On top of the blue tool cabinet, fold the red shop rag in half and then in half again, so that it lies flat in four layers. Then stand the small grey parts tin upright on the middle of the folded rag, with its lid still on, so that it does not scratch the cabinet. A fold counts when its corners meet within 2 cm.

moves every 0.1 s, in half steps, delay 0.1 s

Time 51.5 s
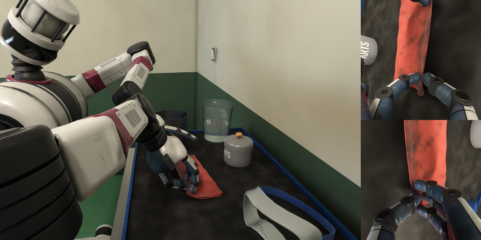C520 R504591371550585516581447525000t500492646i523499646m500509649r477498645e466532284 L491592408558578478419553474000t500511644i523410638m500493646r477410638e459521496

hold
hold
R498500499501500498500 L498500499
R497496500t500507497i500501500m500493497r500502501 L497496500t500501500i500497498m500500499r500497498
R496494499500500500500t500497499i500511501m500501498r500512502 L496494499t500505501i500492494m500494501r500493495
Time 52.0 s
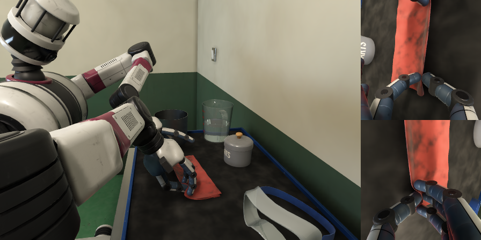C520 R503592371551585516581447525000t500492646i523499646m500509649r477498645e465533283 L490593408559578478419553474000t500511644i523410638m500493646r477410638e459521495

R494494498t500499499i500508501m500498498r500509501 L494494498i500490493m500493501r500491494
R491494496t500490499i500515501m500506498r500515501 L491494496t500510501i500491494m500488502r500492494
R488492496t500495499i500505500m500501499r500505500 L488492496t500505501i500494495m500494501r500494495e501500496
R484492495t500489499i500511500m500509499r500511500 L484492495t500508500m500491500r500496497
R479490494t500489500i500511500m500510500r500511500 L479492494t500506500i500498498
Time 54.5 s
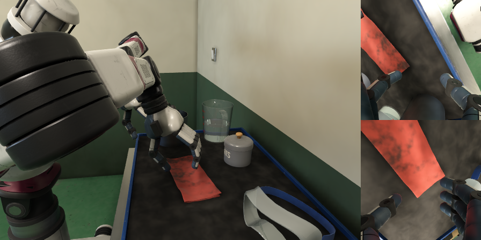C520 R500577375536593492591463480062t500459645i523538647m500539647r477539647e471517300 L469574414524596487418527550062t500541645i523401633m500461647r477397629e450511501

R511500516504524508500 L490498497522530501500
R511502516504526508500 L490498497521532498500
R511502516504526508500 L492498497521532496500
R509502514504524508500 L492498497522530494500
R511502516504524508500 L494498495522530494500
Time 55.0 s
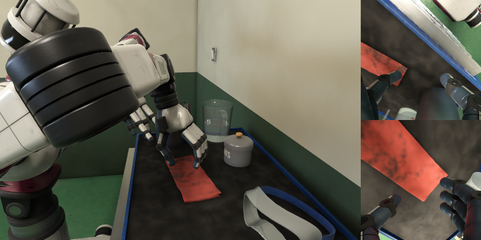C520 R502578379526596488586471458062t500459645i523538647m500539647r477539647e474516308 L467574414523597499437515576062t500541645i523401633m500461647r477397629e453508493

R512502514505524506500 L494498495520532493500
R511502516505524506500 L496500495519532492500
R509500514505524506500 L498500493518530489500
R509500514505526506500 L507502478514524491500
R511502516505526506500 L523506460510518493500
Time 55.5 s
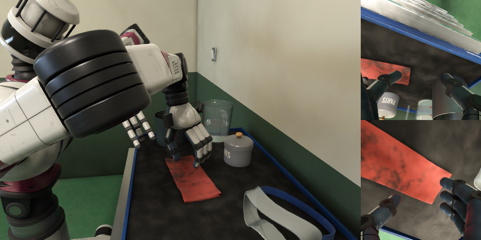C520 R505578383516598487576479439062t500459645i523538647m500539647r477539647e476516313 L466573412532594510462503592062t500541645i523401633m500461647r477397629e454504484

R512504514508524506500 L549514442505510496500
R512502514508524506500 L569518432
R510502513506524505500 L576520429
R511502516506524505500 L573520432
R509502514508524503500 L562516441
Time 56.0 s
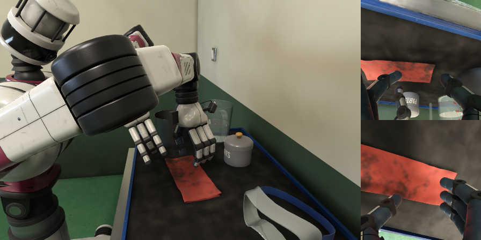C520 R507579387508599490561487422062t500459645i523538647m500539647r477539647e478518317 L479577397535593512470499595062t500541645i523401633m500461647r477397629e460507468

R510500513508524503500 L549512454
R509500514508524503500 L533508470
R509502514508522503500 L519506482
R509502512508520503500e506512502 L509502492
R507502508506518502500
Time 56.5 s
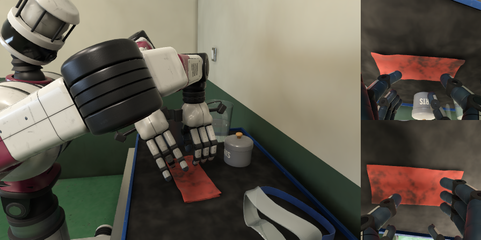C520 R510579391503600495542495409062t500459645i523538647m500539647r477539647e479519319 L491580387535593512470499595062t500541645i523401633m500461647r477397629e464512458

R505500506504514501500
R502502507503510502500
R502502504503506502500
R502500501502504501500
hold
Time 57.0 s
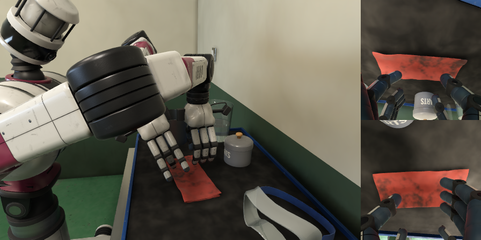C520 R511580393500600499531499405062t500459645i523538647m500539647r477539647e480520320 L491580386536593512470500595062t500541645i523401633m500461647r477397629e464512458

hold
hold
R507504498499500502500
R514510495498500506500
R524518488497500510500
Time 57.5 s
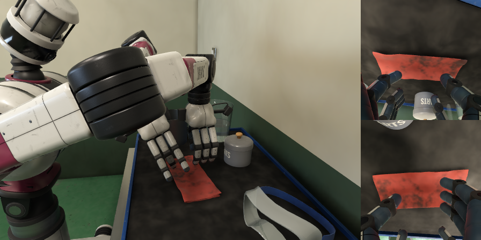C520 R512580392499600499530499405062t500459645i523538647m500539647r477539647e480520320 L491580386536593512470500595062t500541645i523401633m500461647r477397629e464512458

R537524480495500516500
R549532474493500522500 L501500498
R556536472492500527500
R552534474492500524500
R542528477493500520500
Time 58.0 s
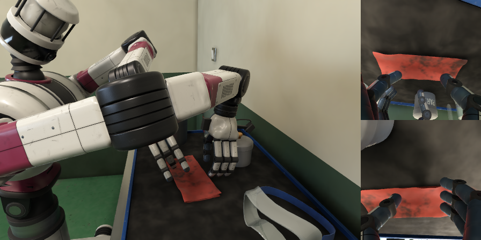C520 R523588386480598494530500405062t500459645i523538647m500539647r477539647e485528327 L491580386536593512470500595062t500541645i523401633m500461647r477397629e464512458

R529520484496500512500
R517514490497500508500
hold
R501502498500500500500
R500498500
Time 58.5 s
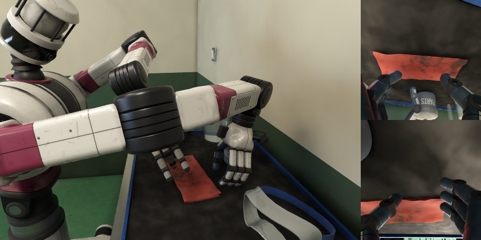C520 R529592383471595491530500405062t500459645i523538647m500539647r477539647e487534335 L491580386536593512470500595062t500541645i523401633m500461647r477397629e464512458

hold
hold
R498500503500500497500 L502504501
R492498504501500496500 L504508501
R485496506503500490500 L508514503
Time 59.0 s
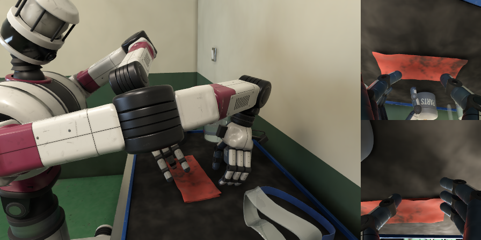C520 R528591384472596491530500405062t500459645i523538647m500539647r477539647e487534334 L491580386536593512470500595062t500541645i523401633m500461647r477397629e464512458

R479494512504500485500 L510522503
R471490516506500479500 L515530504
R463488520506500475500 L518534503
R461490518506500475500 L518532503
R464494518507500478500 L515530504
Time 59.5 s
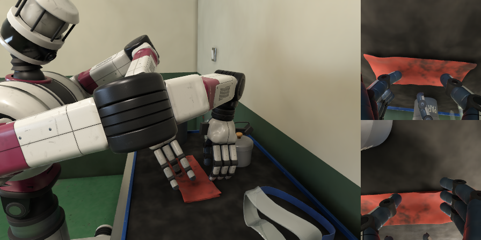C520 R521589387490599495531498405062t500459645i523538647m500539647r477539647e484528325 L495587387535593512470500595062t500541645i523401633m500461647r477397629e466515458

R467500518505500484500 L512524504
R472506517503500490500 L509518502
R476514515 L506516502
R480520513 L506516502
R488522509 L506514502
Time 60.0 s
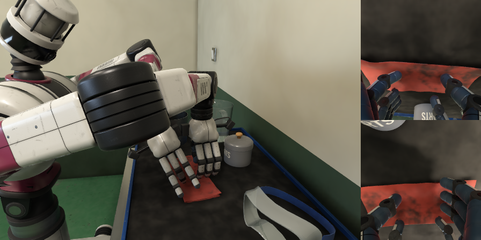C520 R514591392501600498530498405062t500459645i523538647m500539647r477539647e482525320 L497593388535593512470500595062t500541645i523401633m500461647r477397629e467519458

R495522504 L504512501
R499518502 L504510501
R500514500 L503510502502498501500
R500510500
hold
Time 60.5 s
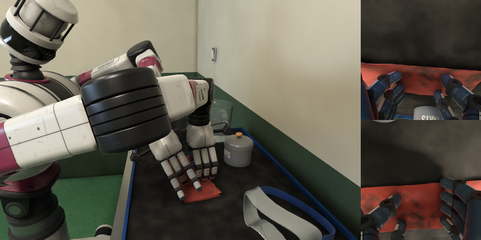C520 R512595393501600499530498405062t500460645i523538647m500539646r477539647e483526320 L498595388536593512469500595062t500541645i523401633m500461646r477397629e468520457

Lm500499501
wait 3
R501510498t500498501
L502510501
R500510500t500501501i500498500m500497501r500497500 Lm500500501
R500510503t500507500i500496500m500496500r500496500 L502510504503500502500t500491499i500498498m500513499r500501501
R499510504t500516497i500492499m500492499r500492499 L501510506t500482497i500501500m500527495r500504503
R499512504t500528493i500485498m500485498r500486498 L501510508t500470492i500503502m500543485r500506505
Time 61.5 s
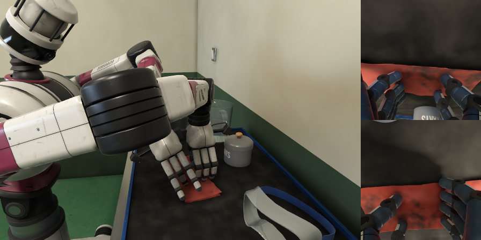C520 R512595393501600499530499405059t500462645i523536647m500538646r477537647e483526320 L498595388535593512469499595057t500538645i523402633m500463646r477398630e468520457

R499510504t500535488i500481496m500480496r500481496 L500510510t500464487i500504503m500548477r500507505
R499508504t500527491i500483497m500482497r500483497 L501508506t500471490i500504503m500530486r500506505
R500508507t500514496m500487499 L500504507t500514506i500491493m500472512r500495496
R498506509t500501502i500495500m500494501r500495500 L498504509t500519507i500490492m500466513r500493494
R500508507t500493506i500499502m500499503r500499502 Lt500522506i500490491m500461512
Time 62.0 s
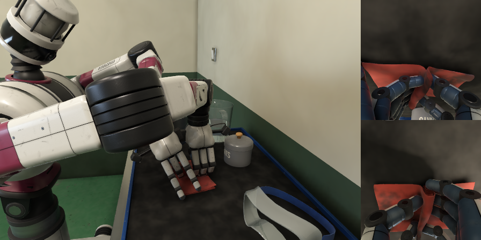C520 R512596395501600498530498405005t500495636i523516643m500517643r477516643e483527322 L498596390535593512469499595008t500517641i523404635m500491641r477402633e468520459

R500510503t500491506i500501502r500501502 L499506504t500522505i500495495m500479504
Rt500492505r500501502 Lt500517503m500485503r500496496
Ri500501501m500502502r500501502 L502512501502500501500t500513502m500489502r500496496
Rt500495503i500501501 Lt500509501i500500501r500496496
Rt500494503i500501501r500502502 Lt500496499i500501501m500503500r500497497
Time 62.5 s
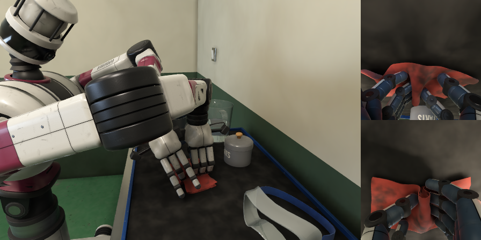C520 R511595395501600498530497405010t500488641i523516645m500516644r477516645e483526323 L498595391535593513469498595049t500537646i523397628m500471646r477401632e468519459

Lt500484496i500504503m500516496r500499499
Lt500473492i500506505m500530489r500502501
Rm500502502 Lt500467488i500506505m500538482r500504503
Ri500501500 Lt500475492i500506505m500524490r500505504
Rt500494503 L503506500t500489498i500506505m500505501r500504503
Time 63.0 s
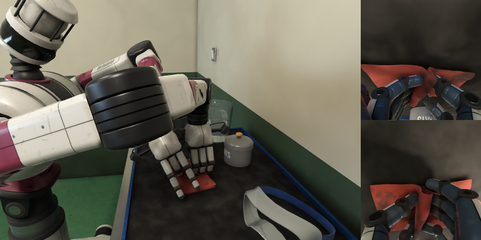C520 R511595395501600498530498405012t500487642i523517646m500516645r477516645e483526323 L498596391535593514469497595000t500516640i523403633m500498636r477407637e468520459

L502506501t500495501i500505503m500499504r500501501
Lt500499501i500502502m500494505r500498498
Lt500507503i500496497m500485506r500496497
R503516500499500502500 Lt500512503m500479506r500489491
Lt500514504i500493494r500488490
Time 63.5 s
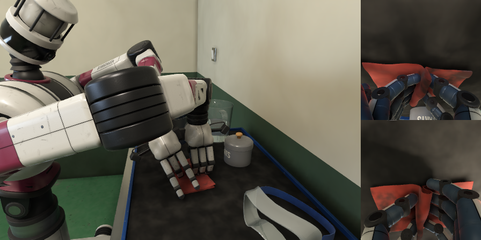C520 R511595395501600498530498405012t500486643i523518646m500516645r477516646e483526323 L498595391535593514469498595008t500515642i523403634m500489643r477409639e468520459

Lt500515503m500485503r500490492
Lt500514503m500486503r500493494
Lt500513503m500486503r500496496
Lt500506502m500493502
Lt500497500i500501501m500505500
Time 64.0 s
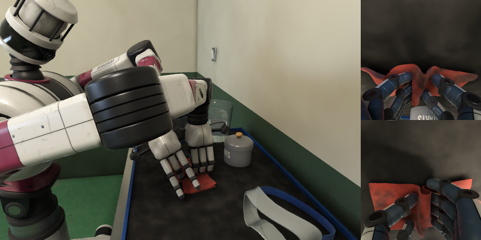C520 R511595395501600498530497405012t500486643i523518646m500516645r477516646e483526323 L498595391535593513469498595031t500526644i523398629m500477645r477399630e468520459

Lt500488497i500506505m500518495r500505504
Lt500479493m500529488r500506505
Lt500474490i500506505m500534483r500506505
Lt500477491i500506505m500524487r500506505
Lt500486496i500506505m500512496r500507505
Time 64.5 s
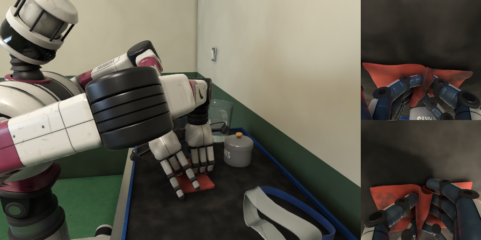C520 R511595395500600498530497405012t500486643i523518646m500516645r477516646e483526323 L498596391535593514469497595000t500515641i523403634m500498638r477404634e468520459

L504508498t500489497i500506505m500509498r500507504
L506510499t500492499i500507505m500505500r500507504
Lt500494499m500501501r500507504
L504512501t500494499r500507504
Li500505503m500501501r500507504
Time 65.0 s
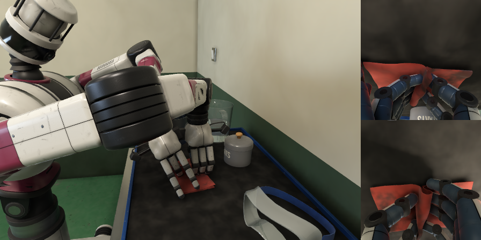C520 R511595395501600498530497405012t500486643i523518646m500516645r477516646e483526323 L498595391535593514469498595000t500515643i523407637m500496641r477414641e468520459

Lt500496500m500500501r500507503
Lt500497500i500506504m500499501r500505503
Lt500498500i500507504m500498501r500503501
Lt500499501i500506504m500497502r500498499
Lt500500501i500503502m500496502r500494497
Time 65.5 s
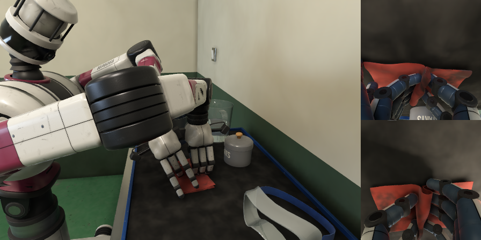C520 R511595395501600497530497405012t500486643i523518646m500516645r477516646e483526323 L498595391535593513469498595003t500514643i523408638m500494643r477422645e468520459

Lt500501501i500502501m500496502r500491495
Li500500499r500490494
Li500499499m500497501r500490494
L504512501i500497498m500497501r500491495
Lt500502502i500496497r500493496
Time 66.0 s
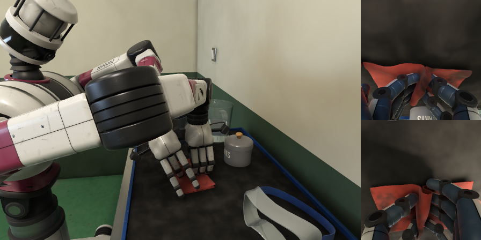C520 R511595395501600498530497405012t500486643i523518646m500516645r477516646e483526323 L498595391535593514469498595006t500514643i523407637m500491645r477409638e468520459

Li500496497m500497502r500495497
Li500496497r500497497
L506510499r500497498
L506506499i500498498m500497501r500497497
L506502499i500499499
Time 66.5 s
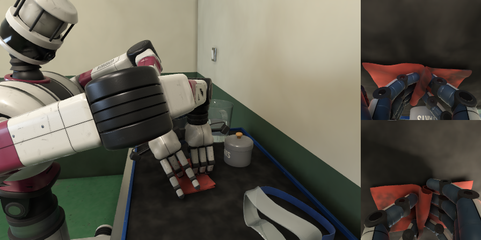C520 R511595395501600498530497405012t500486643i523518646m500516645r477516646e483526323 L498595391535593514469497595006t500514644i523402633m500491645r477404635e468520459

L506500499t500501501i500499499
L504500498
L504500498i500499499
L502500497
hold
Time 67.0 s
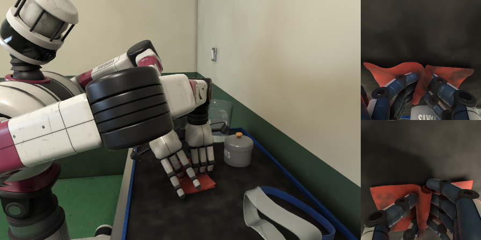C520 R511595395501600498530497405012t500486643i523518646m500516645r477516646e483526323 L498595390535593514469498595010t500516645i523401632m500488646r477403634e468519459

L503502500t500502500i500497497m500496501
hold
Li500497498
Li500499500m500499500
R503502500 Li500499500
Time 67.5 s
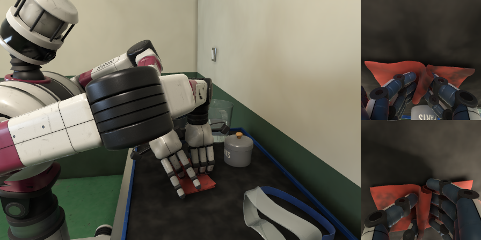C520 R511595395501600498530498405012t500486643i523518646m500516645r477516646e483526323 L498594390535593514469498595015t500517645i523397629m500485647r477403634e468519458

hold
R502504501i500499500
L500500500
Rt500498501
hold
L501502498
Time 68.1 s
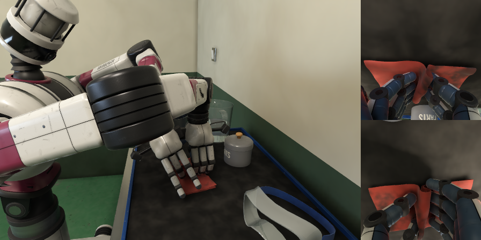C520 R512595395500600498530498405016t500484644i523517646m500517646r477518646e483526323 L498594390535593514469498595015t500518645i523397629m500485646r477403634e468519458

Rt500497501
Ri500501501 L501504496
R500506500t500499501i500500501m500499501r500499500 L501508498t500499500m500501500r500494495
Rt500503501i500496500m500496500r500495500 Lt500495500m500505500
Ri500495500
Rt500503501i500495500m500495500r500495500
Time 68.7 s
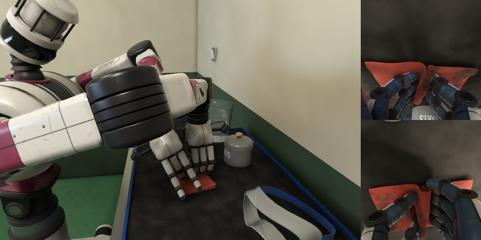C520 R512595395501600498530498405015t500484644i523517647m500517646r477517647e483526323 L498595390535593514469498595013t500517645i523397629m500486646r477400632e468520458

Rt500504500i500495500m500496500r500495500 Lt500495500m500504500
Rt500504500i500495500m500496500r500495500 Lt500495500m500504500
Rt500504500i500495500m500496500r500495500 Lt500495500m500505500
Rt500504501i500495500m500496500r500495500 Lt500495500m500505500
Ri500495500m500495500r500495500 L501506498t500494500m500505500
